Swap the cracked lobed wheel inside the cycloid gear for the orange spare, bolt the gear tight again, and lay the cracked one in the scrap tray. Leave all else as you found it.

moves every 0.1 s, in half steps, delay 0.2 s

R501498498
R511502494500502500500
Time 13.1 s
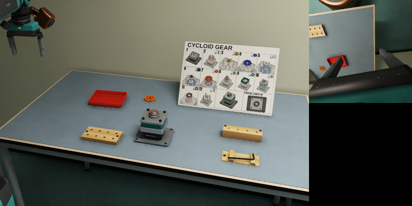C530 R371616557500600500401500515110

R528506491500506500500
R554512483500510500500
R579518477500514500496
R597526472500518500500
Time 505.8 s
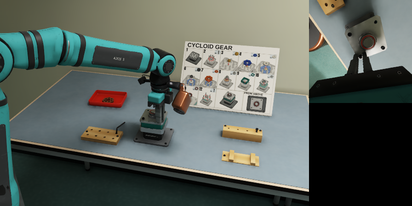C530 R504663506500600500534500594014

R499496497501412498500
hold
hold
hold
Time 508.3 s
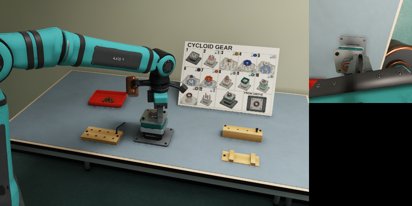C530 R504663505500600500514500401014

R498498499
R499496497500498500486
hold
hold
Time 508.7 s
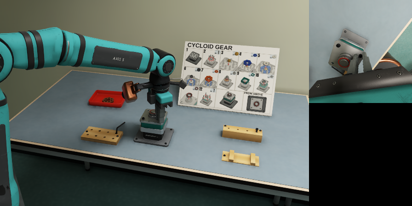C530 R504663505500600500543500410014

hold
R498496499500524500500
R498496499500566500500
R498496499500604500500
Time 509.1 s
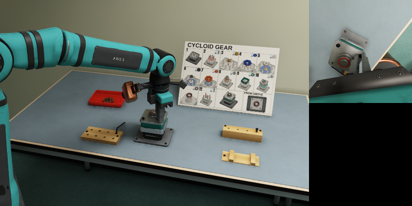C530 R504663505500600500543500410009

R498496499500624500500
R498496499500630500500
R498498499501632498500
R498498499501632498500
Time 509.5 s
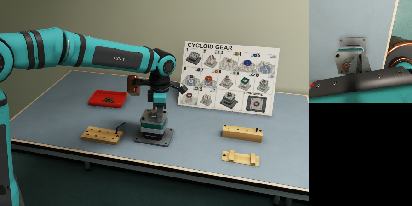C530 R504663505499600500486500401009

R498496499501632498500
R498496499500632500500
R499498497500632500500
R497498497500632500500
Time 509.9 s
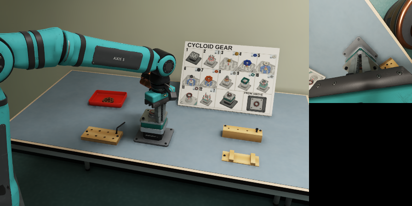C530 R504663506500600500420500439009

R497498497500632500500
R497496497498632499500
R497496497498632499500
R497496497498632499500
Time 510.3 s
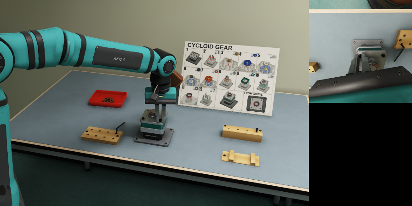C530 R504663506500600501401499513009

R495496496498632499500
R495496497498632499500
R495496497500632500500
R495496497499632502500
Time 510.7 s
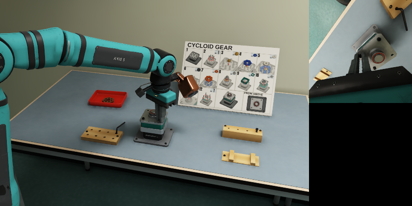C530 R504663506500600501438500579009

R495496497499632502500
R495496497499632502500
R494496499499632502500
R494496499499632502500
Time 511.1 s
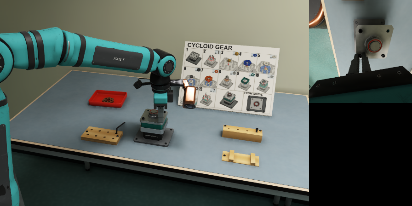C530 R505663506501600500512500599009

R494498499499632502500
R496498500499632502500
R496498500501632503500
R495498502502632501500
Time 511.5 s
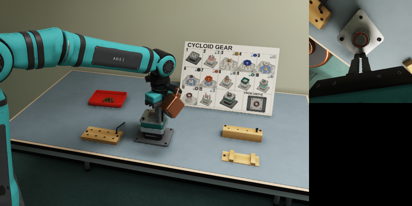C530 R505663505501600500578499562009

R495498502502632501500
R495498502502632501500
R497498501502632501500
R497498501502608501500
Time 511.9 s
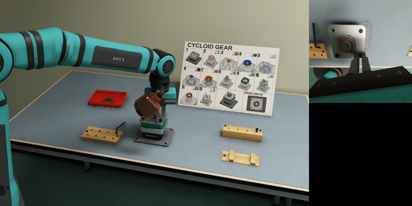C530 R504663505501600499599499489009

R497498501502566501500
hold
R497498501502508501500
hold
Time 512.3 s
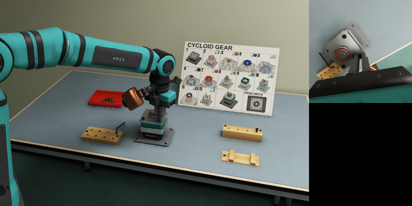C530 R504663505500600499578499437009

hold
hold
R497498501502500501514
R497498501502498501505
hold
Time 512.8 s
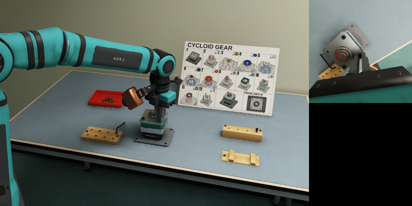C530 R504663505500600499577500436009

hold
hold
hold
R498496499500458500500
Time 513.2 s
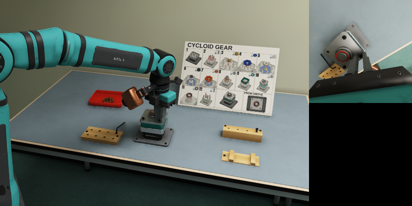C530 R504663505499600500577500436014

R498496499500414500500
R498496499501380498500
R499498497501370498500
R499498497501368498500
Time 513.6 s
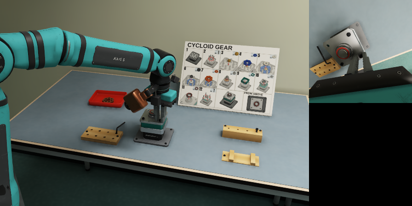C530 R504663506499600500592501461014

R498498499498368499500
R498496499498368499500
R498496499500368500500
R498496499500368500500
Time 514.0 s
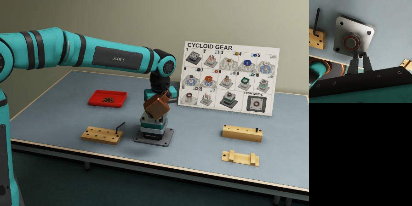C530 R504663506500600500593500537014

R498498499501368498500
R498498499501368498500
R498496499501368498500
R498496499500368500500
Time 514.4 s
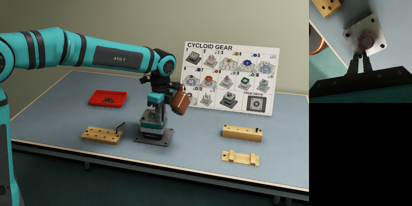C530 R504663506500600500540501591014

R498496499500368500500
R496496498502368501500
R497496497502368501500
R497496497502368501500
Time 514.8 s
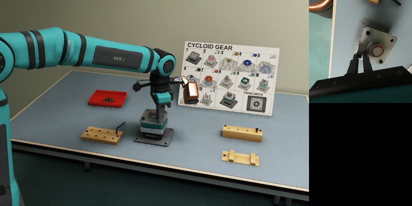C530 R504663506500600499464501593014

R499498497500368500500
R498498499500368500500
R498498499502368501500
R498498499502368501500
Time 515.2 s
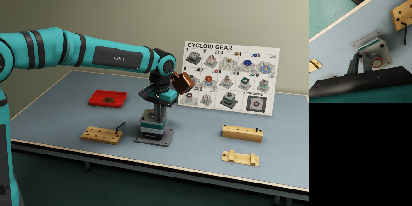C530 R504663506500600499409500541014

R498498499502368501500
R498496499500368500500
R498496499500368500500
R498496499500368500500
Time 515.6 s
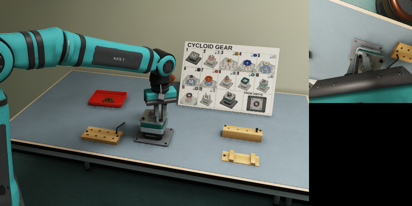C530 R504663506500600500406500466014

R498496499502368501500
R498498499500368500500
R499498497500368500500
R499498497500368500500
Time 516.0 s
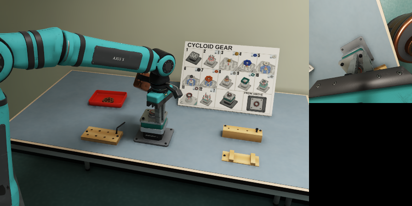C530 R504663506500600500458500409014

R498496499499374502500
R498496499499410502500
hold
hold
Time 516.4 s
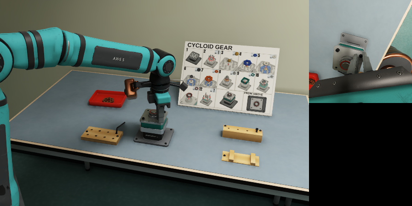C530 R504663505500600500531500405014

R496498498500498500486
hold
hold
hold
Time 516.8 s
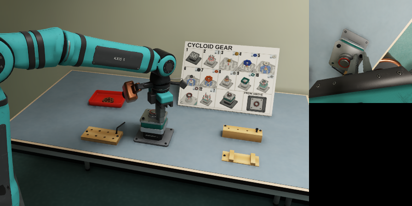C530 R504663505499600500543500410009

R497498501501508498500
R496498500501544498500
R496498500500584500500
R496498500500616500500
R496498498502628501500
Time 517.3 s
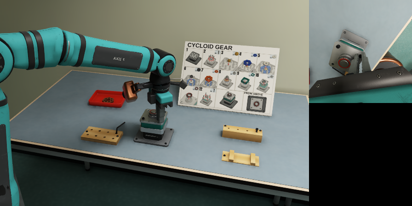C530 R504663505500600500537500407009

R496498498502632501500
R496498498502634501500
R496498498500634500500
R496498498500634500500
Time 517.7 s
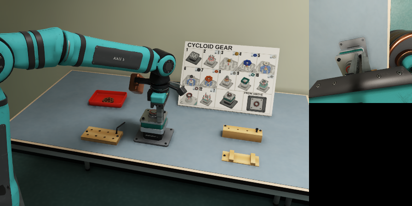C530 R504663505500600500468500405009

R496498498501634498500
R496498498501634498500
R496498498501634498500
R496498498500634500500
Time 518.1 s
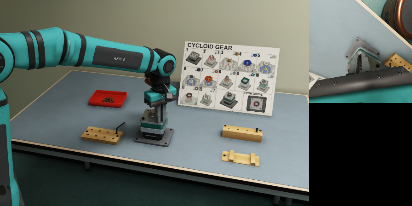C530 R504663505500600500411500455009

R496498498500634500500
R496498498500634500500
R496498498500634500500
R496498498500634500500
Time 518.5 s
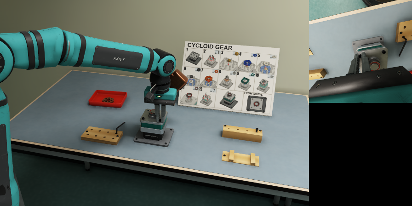C530 R504663505500600500405500531009

R496498498500634500500
R496498498500634500500
R496498498500634500500
R496498498499634502500
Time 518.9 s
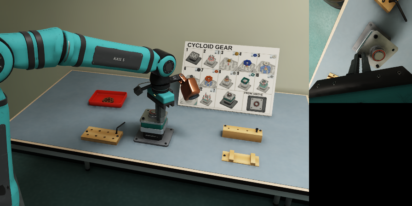C530 R504663506500600500454500589009

R496498500499634502500
R496498498499634502500
R496498498500634500500
R496498498500634500500
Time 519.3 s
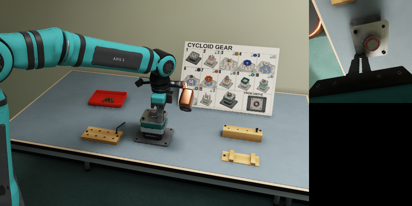C530 R504663506500600500530500595009

R498498499499634502500
R498498499499634502500
R498498499501632503500
R498498499500632500500
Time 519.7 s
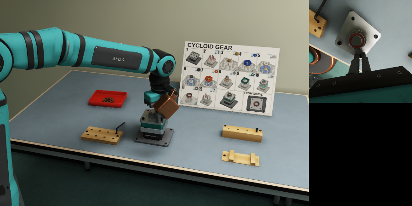C530 R504663505501600500589499546009

R498500499502632501500
R498500499500626500500
R498500499502588501500
R498500499502546501500
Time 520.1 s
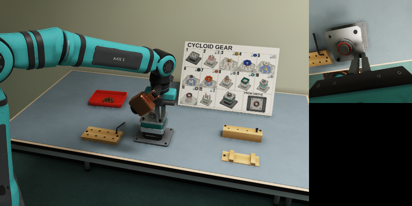C530 R504663505500600499596500470009

hold
R498500499500504500500
hold
hold
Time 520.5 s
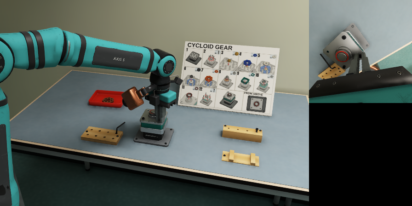C530 R504663505500600500577500436009

hold
R498500499500498500514
R498500499501498498505
hold
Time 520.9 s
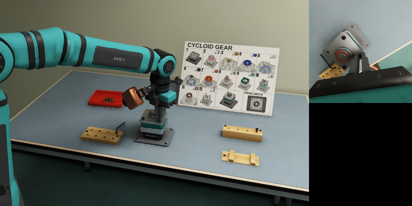C530 R504663505500600500577500436009

hold
R496496498500478500500
R496496498500436500500
R496496498500398500500
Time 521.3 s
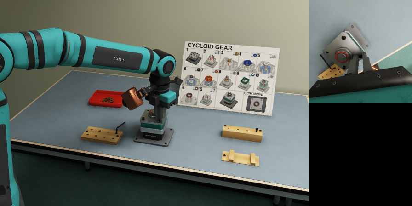C530 R504663505500600500577500436014

R498496499500378500500
R498498499500372500500
R498498499500370500500
R496498498500370500500
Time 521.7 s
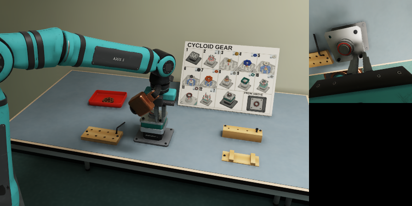C530 R504663505500600500599500488014

R496496498500370500500
R496496498500370500500
R499496497501368498500
R499498497501368498500
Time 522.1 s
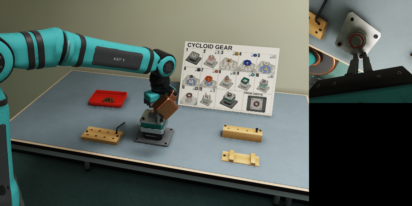C530 R504663506499600500580501560014

R499498497501370498500
R498498499501370498500
R498496499500370500500
R498496499500392500500
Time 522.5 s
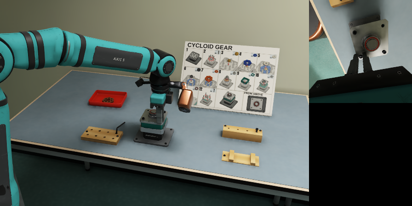C530 R504663505500600500515500599014

R498496499500434500500
hold
hold
hold
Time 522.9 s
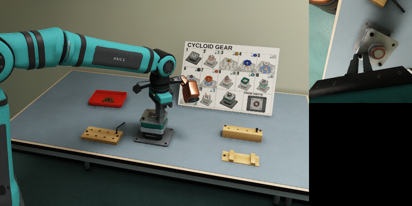C530 R504663506500600499460501592014

hold
R499498497500456500500
R498496499500412500500
R498496499502378501500
R498496499502368501500
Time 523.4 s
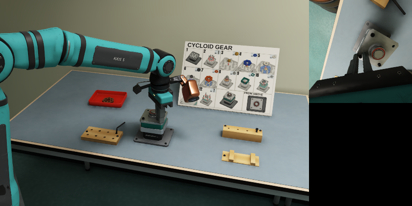C530 R504663506500600500454500589014

R499496497502366501500
R499498497500366500500
R496498498500368500500
R496498498500368500500
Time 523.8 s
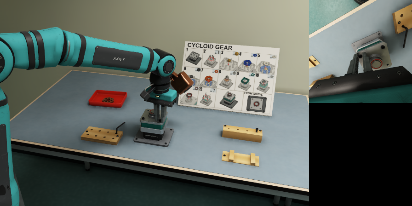C530 R504663505500600500406500535014

R498496499502366501500
R498496499502366501500
R498496499502366501500
R498496499500366500500
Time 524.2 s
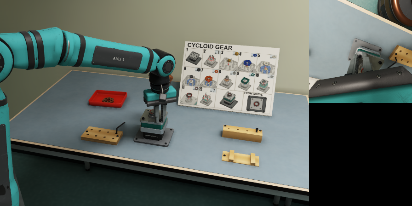C530 R504663505500600500409500458014

R499496497500366500500
R499496497500366500500
R498496499500366500500
R498496499500374500500
